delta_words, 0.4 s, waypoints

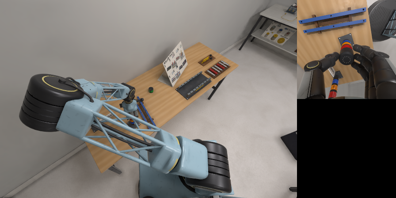R -131 904 476, 0 100 0, 28 0 -96, 43, tips 0 -34 176, 30 27 177, 0 33 178, -30 26 177. Base. Camera 1894, 0 83 56, 100 0 0

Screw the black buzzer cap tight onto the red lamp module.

R down 1 near 2 cw 27 close 14t500501500i500500500m500500500r500500500 B500500500
